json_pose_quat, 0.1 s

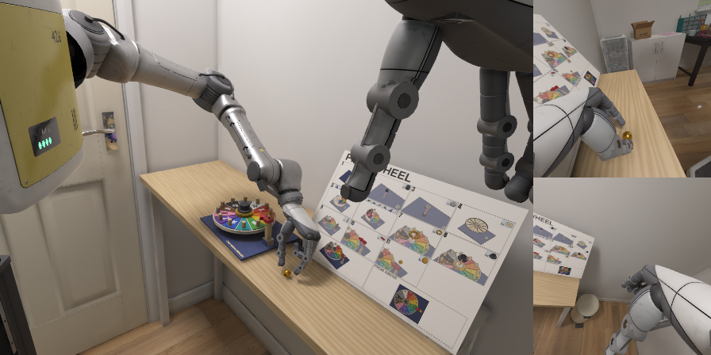R 514 -333 438, 0 0 -100, 100 0 0, 104, tips 9 -10 133, 25 112 135, 7 113 135, -11 113 131. L 541 101 32, -32 -29 -90, -67 74 0, 16, tips 15 -28 134, 16 -74 135, 6 -46 80, -11 -43 71. Base. Camera 359 -524 519, 17 91 -38, 99 -16 5
{"right": {"position": [0.514, -0.333, 0.438], "rotation": [0.001, -0.707, -0.707, 0.000], "gripper": 0.104, "thumb": [0.009, -0.010, 0.133], "index": [0.025, 0.112, 0.135], "middle": [0.007, 0.113, 0.135], "ring": [-0.011, 0.113, 0.131]}, "left": {"position": [0.541, 0.101, 0.032], "rotation": [0.208, 0.349, -0.910, 0.081], "gripper": 0.016, "thumb": [0.015, -0.028, 0.134], "index": [0.016, -0.074, 0.135], "middle": [0.006, -0.046, 0.080], "ring": [-0.011, -0.043, 0.071]}, "base": [0.000, 0.000, 0.000]}

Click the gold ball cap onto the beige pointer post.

{"right": {"position": [0.515, -0.334, 0.438]}, "left": {"position": [0.543, 0.101, 0.029], "rotation": [0.262, 0.348, -0.894, 0.101], "thumb": [0.015, -0.029, 0.134], "index": [0.016, -0.073, 0.135], "middle": [0.006, -0.047, 0.079], "ring": [-0.010, -0.043, 0.070]}}
